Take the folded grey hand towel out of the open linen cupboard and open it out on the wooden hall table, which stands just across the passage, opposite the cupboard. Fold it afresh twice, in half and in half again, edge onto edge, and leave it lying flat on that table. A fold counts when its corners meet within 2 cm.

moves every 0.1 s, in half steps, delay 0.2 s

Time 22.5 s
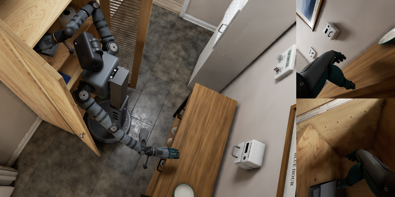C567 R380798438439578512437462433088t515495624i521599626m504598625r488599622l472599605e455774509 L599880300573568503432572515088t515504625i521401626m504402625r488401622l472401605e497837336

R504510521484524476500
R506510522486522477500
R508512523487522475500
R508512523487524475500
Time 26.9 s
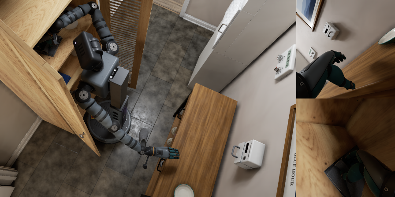C567 R384813454496600500401496486028t516532622i521573625m504577624r488577622l472578609e453776509 L599880300573568503432572515088t515504625i521401626m504402625r488401622l472401605e498836337

R500500500t500505499i500495500m500495500r500495500l500496500
R500498500t500505499i500495500m500495500r500495500l500496500
Ri500495499m500496499l500496500
R499498502t500504499i500495499m500496499r500496500l500496500
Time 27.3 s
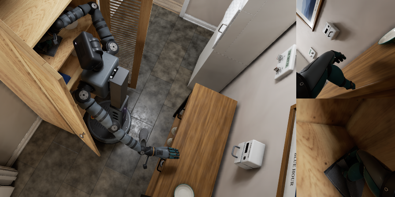C567 R384812454496600500401496486014t516539621i521566624m504570624r488568622l472571609e453776509 L599880300573568503432572515088t515504625i521401626m504402625r488401622l472401605e498836337

R499498502t500504499i500495499m500496499r500497500l500496500
R500498500m500497500r500497500
R500498500t500504499l500498500
Ri500496499m500498500r500498500l500498500
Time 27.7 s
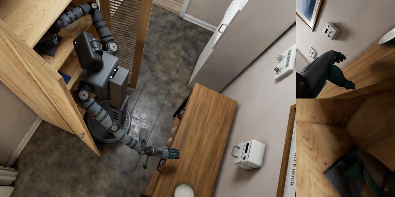C567 R384812454497600500401497486008t516541620i521562624m504566623r488565622l472567609e453775509 L599880300573568503432572515088t515504625i521401626m504402625r488401622l472401605e498836337

R499498502t500504499
Rt500504499i500495499m500498500r500498500l500498500
R500498500
R500498500t500505499m500498500r500498500
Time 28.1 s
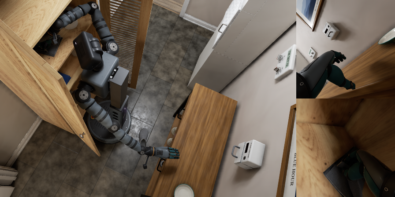C567 R383812454496600500401497486006t516542620i521562624m504564624r488562622l472564609e453775508 L599880300573568503432572515088t515504625i521401626m504402625r488401622l472401605e498836337

Ri500494499l500499500
Rm500498500l500499500
Rt500506498m500497499r500499500l500498500
Rt500507498i499493498r500498500l500498500
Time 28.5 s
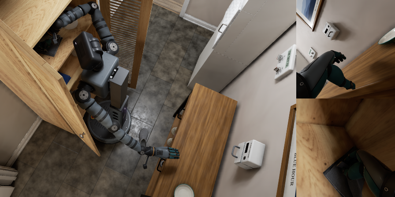C567 R384811454497600500401497486005t516543621i521562625m504563624r488560622l472563609e453775508 L599880300573568503432572515088t515504625i521401626m504402625r488401622l472401605e498836337

hold
Rl500499500 L500496500e502496501
Ri500492498m500497500l500499500e502490501 L500490500e502490501
R499502502r500499500e503486503 L500482500e500484500
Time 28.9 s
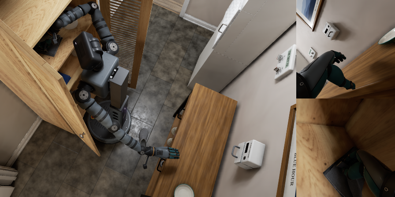C567 R384811454496600500401496486004t516543621i521562625m504562624r488559622l472561609e453775508 L599880300573568503432572515088t515504625i521401626m504402625r488401622l472401605e498836337

Rt501507497m500496499e500484504 L499476502e500478500
Rt501508497i500491498r500499500l500499500e498482506 L499472502e500472500
Rr500499500e498480506 L499468502e500466500
Ri499491497m500496499l500499500e498478506 L500462500e500464500
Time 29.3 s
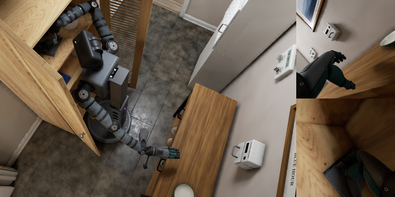C567 R383811454496600500401496486004t516543622i521561625m504562625r488558622l472560609e453771509 L599876300573568503432572515088t515504625i521401626m504402625r488401622l472401605e498831337

Rt500509497r500499500l500499500e498476506 L500460500e500462500
Re496478505 L499462502e498462499
Re496476505 L499460502e500460500
Rt501510496i500491497m500496498l500499500e496476505 L497462501e502460501
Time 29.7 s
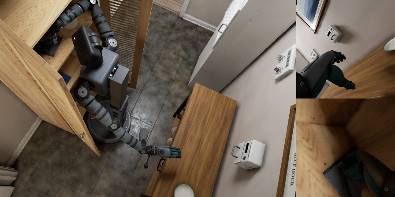C567 R383811454497600500401497486004t516542622i521561625m504561625r488557622l472559609e452766510 L599868300573568503432572515088t515504625i521401626m504402625r488401622l472401605e498823337

Rr500499500e496480505 L499464502e502464501
Re497484503 L500470500e500470500
Re497484501 L500474500e500476500
R500498500e497488501 L500478500e500480500
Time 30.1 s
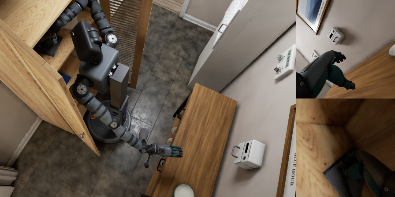C567 R383812454497600500401497486004t516543622i521561625m504561625r488556622l472558609e451762511 L599859300573568503432572515088t515504625i521401626m504402625r488401622l472401605e498815337

Re499492502 L499486502e500486500
hold
L500498500
hold
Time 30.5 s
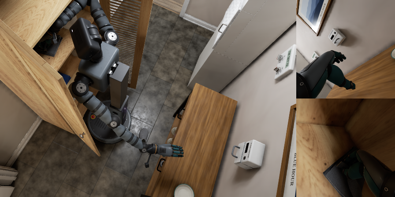C567 R383811454497600500401497486004t516543622i521561625m504561625r488556622l472558609e450760511 L598856300573568503432572515088t515504625i521401626m504402625r488401622l472401605e498812337

hold
R503490497 Le506496507
R509482495
R512478492
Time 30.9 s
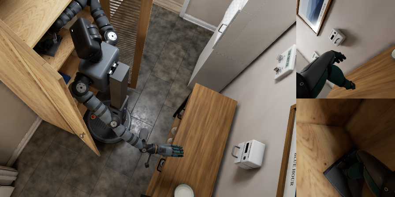C567 R384811454497600500401497486004t516543622i521561625m504561625r488556622l472558609e450759511 L598856300573568503432572515088t515504625i521401626m504402625r488401622l472401605e498811337

R515480489
R522482483
R529482477
R533484473
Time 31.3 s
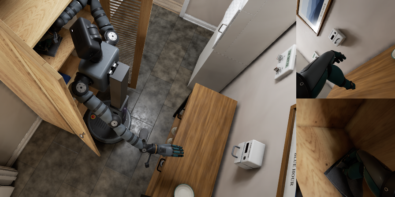C567 R387806451496600500401496486004t516543622i521561625m504561625r488556622l472558609e451757511 L599855300573568503432572515088t515504625i521401626m504402625r488401622l472401605e498811337

R534490471501498498500
R532508470497486492500
R529526471493474486500
R526526474493468486500 L499498502
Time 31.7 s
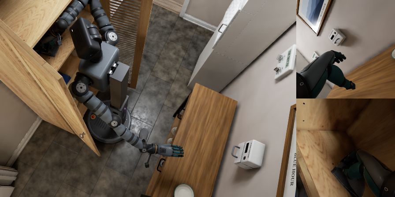C567 R394804445497600500401497484004t516543622i521561625m504561625r488556622l472558609e451755510 L599856300573568503432572515088t515504625i521401626m504402625r488401622l472401605e498811337

R526518474495466487500
R529508473496464490500e497508501
R532504475497464492500e498504499
R533500479499464493500
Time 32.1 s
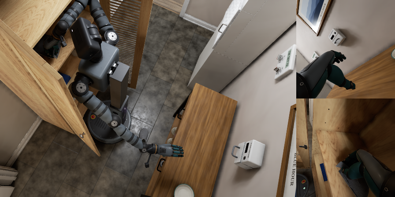C567 R401809438509600496410506457004t517542622i521561625m504560625r488556622l472558609e450758511 L599855300573568503432572515088t515504625i521401626m504402625r488401622l472401605e498811337

R534498482500464494500
R533498488500464494500
R534500492502462494500
R534502497502464494500
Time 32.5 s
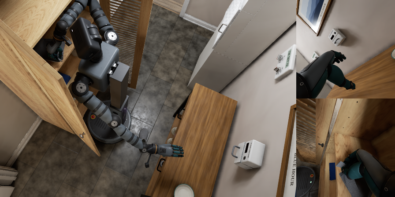C567 R409809434514599500426511434003t518542622i521561625m504560624r488556622l472558609e449760511 L599855300573568503432572515088t515504625i521401626m504402625r488401622l472401605e498811337

R535504500502464494500
R533506503504464495500
R532508507506464496500
R530512511506464496500
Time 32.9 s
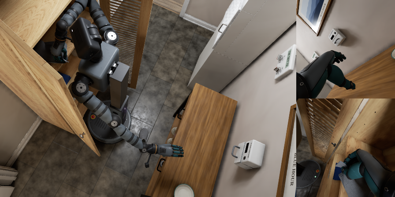C567 R416809434517598506445514418003t519542622i521561625m504560624r488556622l472558609e448763511 L599855300573568503432572515088t515504625i521401626m504402625r488401622l472401605e498811337

R529516514507464494500
R527518518507464494500e497508501
R526522520508464497500
R526526522509464499500
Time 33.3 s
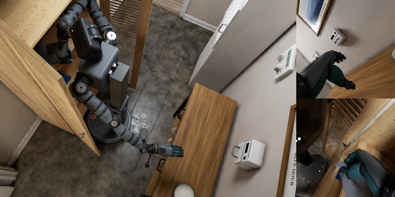C567 R424813437517597516473521406003t520543622i520561625m504559624r488556622l472558609e448766512 L599855300573568503432572515088t515504625i521401626m504402625r488401622l472401605e498811337

R524530525509464499500
R523534529512464498500
R522540531513466499500
R519546532514466502500
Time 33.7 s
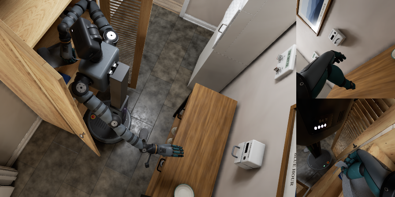C567 R429818442512596526496526404002t520543622i521561625m504559624r488555622l472558609e447769512 L599855300573568503432572515088t515504625i521401626m504402625r488401622l472401605e498811337

R518548534516468504500
R519552536518468503500
R520560539520468504500e496514498
R523570542521470502500e496520498
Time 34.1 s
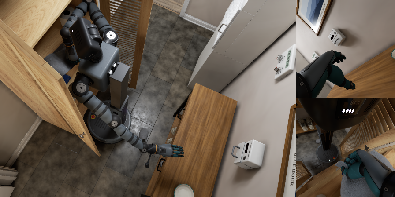C567 R433829450501591541523540411002t520543622i521561625m504559624r488555622l473558609e447773513 L599855300573568503432572515088t515504625i521401626m504402625r488401622l472401605e498811337

R528580542520474498500e496532500
R536586539518480493500
R546586535514484487500
R556584528510488482500
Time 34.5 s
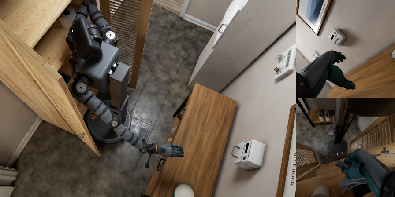C567 R439844459493585552539551423002t519543622i521560625m504559624r488556622l472558609e446780512 L599855300573568503432572515088t515504625i521401626m504402625r488401622l472401605e498811337

R562582522508494482500
R569576516507500479500
R567568511503504477500
R542542504
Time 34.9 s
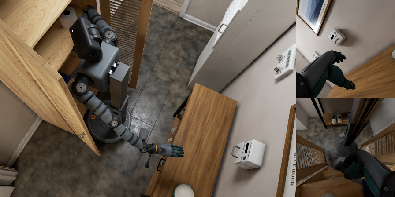C567 R454865465502581559552550430002t519543622i521560625m504559624r488556622l472558609e448792512 L599855300573568503432572515088t515504625i521401626m504402625r488401622l472401605e498811337

R513512501500502496500
hold
hold
R497500501
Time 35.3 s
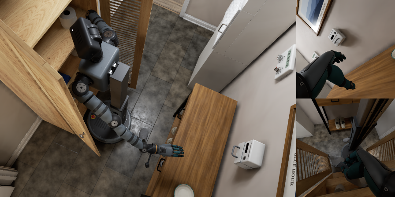C567 R460870465508580559554547430002t519543622i521560625m504560624r488556622l472558609e449796512 L599855300573568503432572515088t515504625i521401626m504402625r488401622l472401605e498811337

hold
R500502500
R524524504501508492500
R556554506503516482500
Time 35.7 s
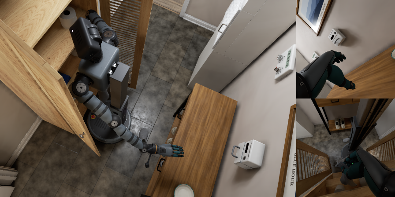C567 R460870466508580559554547430002t519543622i521560625m504560624r488556622l472558609e449796512 L599855300573568503432572515088t515504625i521401626m504402625r488401622l472401605e498811337

R576566506506520476500
R581566504506520476500e540558497
R582560500505520478500e545556495
R587554495506518481500e552556494
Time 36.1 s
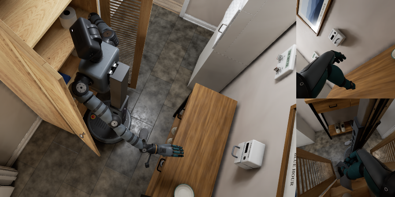C567 R473881466526576560551542425002t519543622i521560625m504559624r488556622l472558609e455807511 L599855300573568503432572515088t515504625i521401626m504402625r488401622l472401605e498811337

R592546489505512483500e550552490 Le502500501
R594538483503508482500e547548485
R594526477501508483500e552544485
R595516475500508485500
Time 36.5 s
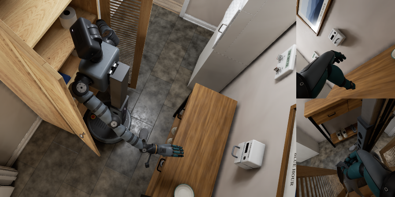C567 R494892464544568559548538421002t519543622i521560625m504559624r488556622l472558609e466819509 L599856300573568503432572515088t515504625i521401626m504402625r488401622l472401605e498811337

R563508483499504491500
R522502494
hold
hold
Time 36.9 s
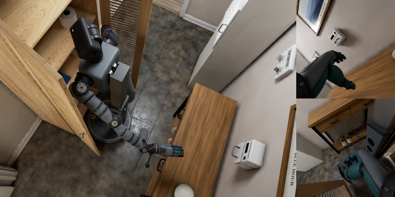C567 R511896460552563557548534419002t519543622i521560625m504559624r488556622l472558609e473824506 L599856300573568503432572515088t515504625i521401626m504402625r488401622l472401605e498811337

hold
hold
hold
hold
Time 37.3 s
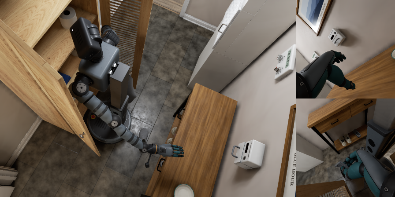C567 R511895460552563557548534419002t519543622i521560625m504559624r488556622l472558609e473824507 L599856300573568503432572515088t515504625i521401626m504402625r488401622l472401605e498811337

hold
hold
hold
hold
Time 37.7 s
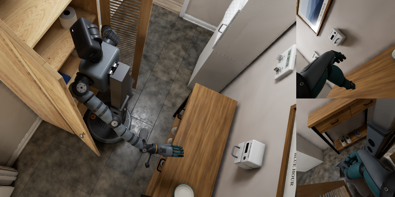C567 R511895460552563557548534419002t519543622i521560625m504559624r488556622l472558609e473824507 L599856300573568503432572515088t515504625i521401626m504402625r488401622l472401605e498811337

R498500499
hold
hold
hold
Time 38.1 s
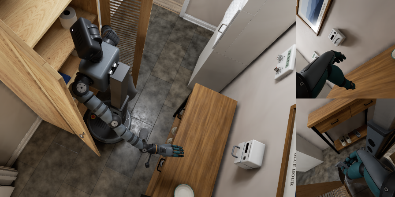C567 R511895460552563557548534419002t519543622i521560625m504559624r488556622l472558609e473824507 L599856300573568503432572515088t515504625i521401626m504402625r488401622l472401605e498811337

hold
hold
hold
hold
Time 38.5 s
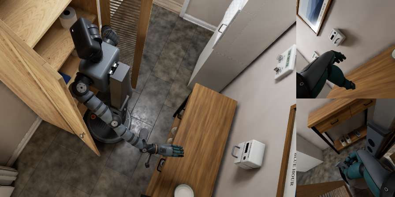C567 R511895460552563557548534419002t519543622i521560625m504559624r488556622l472558609e473824507 L599856300573568503432572515088t515504625i521401626m504402625r488401622l472401605e498811337

hold
hold
hold
hold
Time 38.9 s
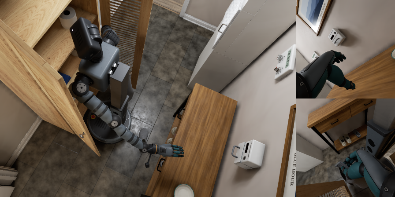C567 R511895460552563557548534419002t519543622i521560625m504559624r488556622l472558609e473824507 L599856300573568503432572515088t515504625i521401626m504402625r488401622l472401605e498811337

hold
hold
hold
hold
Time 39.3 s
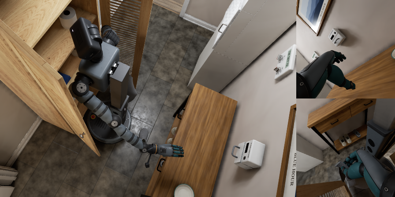C567 R511895460552563557548534419002t519543622i521560625m504559624r488556622l472558609e473824507 L599856300573568503432572515088t515504625i521401626m504402625r488401622l472401605e498811337

hold
hold
hold
hold
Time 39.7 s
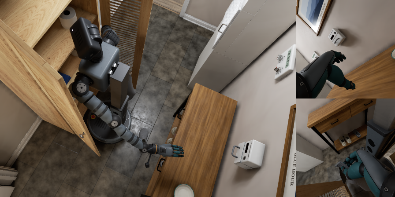C567 R511895460552563557548534419002t519543622i521560625m504559624r488556622l472558609e473824507 L599856300573568503432572515088t515504625i521401626m504402625r488401622l472401605e498811337

hold
hold
hold
hold
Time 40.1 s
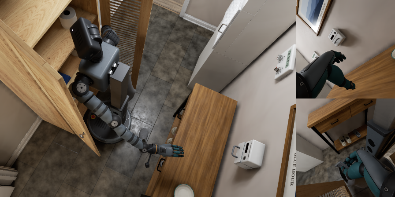C567 R511895460552563557548534419002t519543622i521560625m504559624r488556622l472558609e473824507 L599856300573568503432572515088t515504625i521401626m504402625r488401622l472401605e498811337

hold
hold
hold
hold
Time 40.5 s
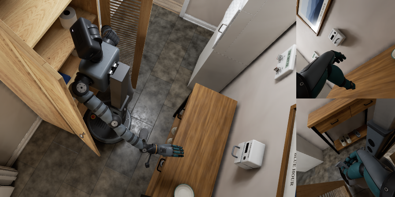C567 R511895460552563557548534419002t519543622i521560625m504559624r488556622l472558609e473824507 L599856300573568503432572515088t515504625i521401626m504402625r488401622l472401605e498811337

hold
hold
hold
hold
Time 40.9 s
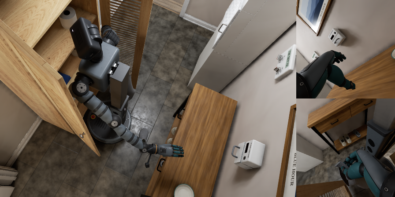C567 R511895460552563557548534419002t519543622i521560625m504559624r488556622l472558609e473824507 L599856300573568503432572515088t515504625i521401626m504402625r488401622l472401605e498811337

hold
R505498498501500498500
R539496484499500491500
R573492470500500485500e538532477
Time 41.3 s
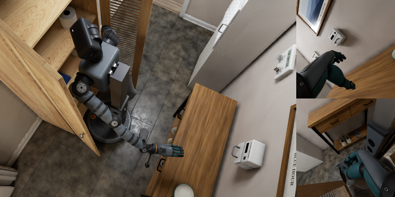C567 R511895460552563557548534419002t519543622i521560625m504559624r488556622l472558609e473824506 L599856300573568503432572515088t515504625i521401626m504402625r488401622l472401605e498811337

R590486466501500483500e549532475 Le500500500
R594482468503504484500
R592478472503506484500e552516485
R591472475503508484500e561510489
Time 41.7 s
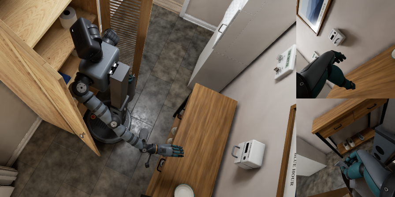C567 R528893453559557557551529419002t520543622i521560625m504559624r488556622l472558609e481830502 L599856299573568503432572515088t515504625i521401626m504402625r488401622l472401605e498811337

R588466476502508486500 Le500500500
R588462476502508486500
R584458475502510486500
R583454472502510486500e558496490
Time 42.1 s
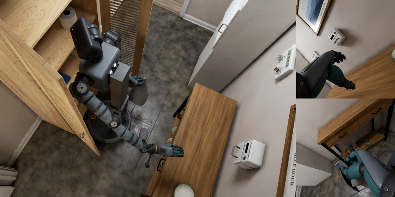C567 R549886447568549555550525417002t520543622i521560625m504559624r488556622l472558609e493832499 L599856299573568503432572515088t515504625i521401626m504402625r488401622l472401605e498811337

R580448471502508486500e560494486 Le502500501
R576444469502506486500
R570440467499506487500
R565436464499508487500
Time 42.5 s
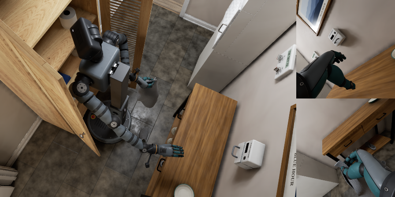C567 R568875441576540551547521414002t520543622i521560625m504559624r488556622l472558609e504831496 L599856299573568503432572515088t515504625i521401626m504402625r488401622l472401605e498811337

R561430463499508487500
R558428461497508486500e552486480
R552426459497508486500e552484479
R548422457499506487500
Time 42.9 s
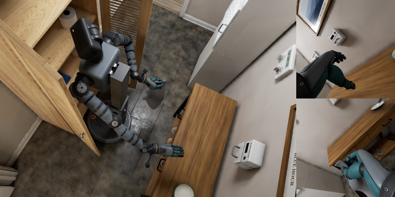C567 R583861432582532547544516412002t520543622i521560625m504559624r488556622l472558609e514829492 L599856299573568503432572515088t515504625i521401626m504402625r488401622l472401605e498811337

R541420454499508487500
R536418455497508486500
R532418455497508488500
R528416453498508488500
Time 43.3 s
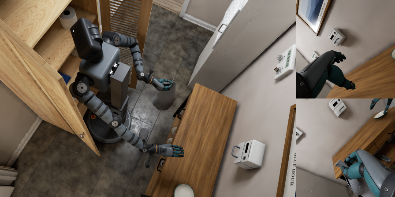C567 R594843422588524542541510409002t520543622i521560625m504559624r488556622l472558609e522827486 L599856299573568503432572515088t515504625i521401626m504402625r488401622l472401605e498811338

R524414454498508488500
R519414454499508487500
R516414452499508487500
R513412453498508488500
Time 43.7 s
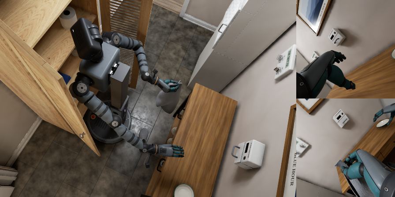C567 R600824412592516537536505407002t520543622i521560625m504559624r488556622l472558609e530824479 L599856299573568503432572515088t515504625i521401626m504402625r488401622l472401605e498811338

R509410454498508488500
R506410455500508489500
R502410455500508489500
R499410456500508489500
